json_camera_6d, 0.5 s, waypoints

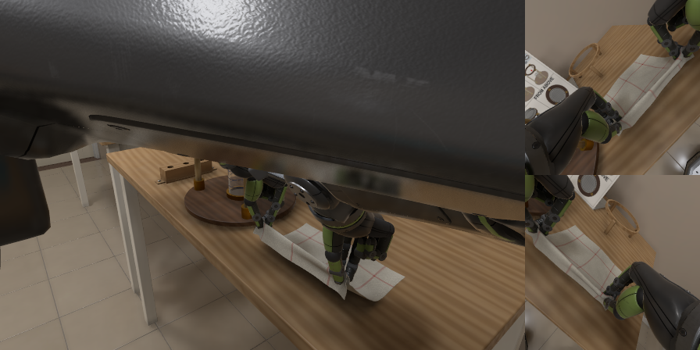R 121 141 509, 1 93 37, 65 -29 70, 0, tips 16 33 123, 24 45 124, 7 44 124, -10 43 56, -22 42 51. L 9 85 650, 0 93 37, -93 13 -34, 0, tips 16 -34 124, 24 -46 124, 5 -44 124, -10 -43 56, -22 -42 51. Base. Camera 395, -1 -93 -38
{"right": {"position": [0.121, 0.141, 0.509], "rotation": [-0.758, -0.235, 0.608, 0.652, -0.291, 0.701], "gripper": 0.000, "thumb": [0.016, 0.033, 0.123], "index": [0.024, 0.045, 0.124], "middle": [0.007, 0.044, 0.124], "ring": [-0.010, 0.043, 0.056], "little": [-0.022, 0.042, 0.051]}, "left": {"position": [0.009, 0.085, 0.650], "rotation": [0.360, 0.342, -0.868, -0.933, 0.130, -0.335], "gripper": 0.000, "thumb": [0.016, -0.034, 0.124], "index": [0.024, -0.046, 0.124], "middle": [0.005, -0.044, 0.124], "ring": [-0.010, -0.043, 0.056], "little": [-0.022, -0.042, 0.051]}, "base": [0.000, 0.000, 0.000]}

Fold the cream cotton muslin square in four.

{"right": {"position": [0.129, 0.109, 0.475], "rotation": [-0.758, -0.234, 0.608, 0.652, -0.293, 0.700], "gripper": 0.000, "thumb": [0.017, 0.048, 0.118], "index": [0.021, 0.039, 0.122], "middle": [0.005, 0.039, 0.121], "ring": [-0.010, 0.043, 0.056], "little": [-0.021, 0.041, 0.051]}, "left": {"position": [0.016, 0.052, 0.616], "rotation": [0.361, 0.342, -0.868, -0.933, 0.129, -0.337], "gripper": 0.000, "thumb": [0.016, -0.049, 0.119], "index": [0.021, -0.039, 0.121], "middle": [0.005, -0.039, 0.121], "ring": [-0.010, -0.043, 0.056], "little": [-0.021, -0.041, 0.051]}, "base": [0.001, 0.000, 0.000]}
